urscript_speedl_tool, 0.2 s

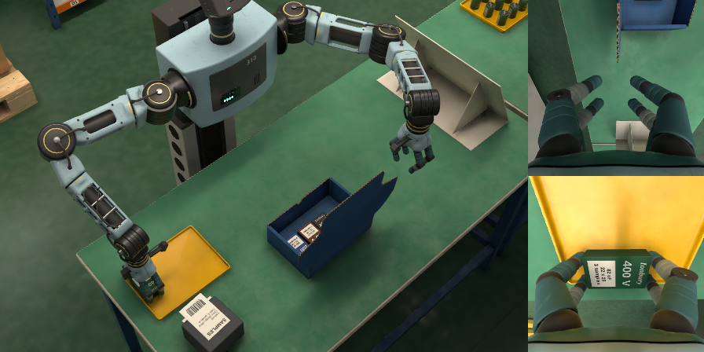R -349 1678 907, 1 100 0, 66 -1 -75, 77, tips 18 -46 131, 19 47 132, -19 47 132, -19 -46 132. L 372 1438 1147, 0 100 0, -66 0 76, 36, tips 19 26 131, 19 -26 131, -19 -26 131, -19 26 131. Base. Camera 2500, -1 80 61, 100 1 0

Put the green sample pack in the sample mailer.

speedl(in_tool([0.001, 0.004, -0.023, 0.00, 0.00, 0.00]), a=5) # right
rq_move(114) # right
set_thumb([0.000, 0.000, 0.000]) # right
set_index([0.000, 0.000, 0.000]) # right
set_middle([0.000, 0.000, 0.000]) # right
set_ring([0.000, -0.007, 0.004]) # right
speedl(in_tool([0.000, 0.000, 0.000, 0.00, 0.00, 0.00]), a=5) # left
rq_move(173) # left
set_thumb([0.000, 0.000, 0.000]) # left
set_index([0.000, 0.000, 0.000]) # left
set_middle([0.000, 0.000, 0.000]) # left
set_ring([0.000, 0.000, 0.000]) # left
set_base([0.000, 0.000, 0.00])
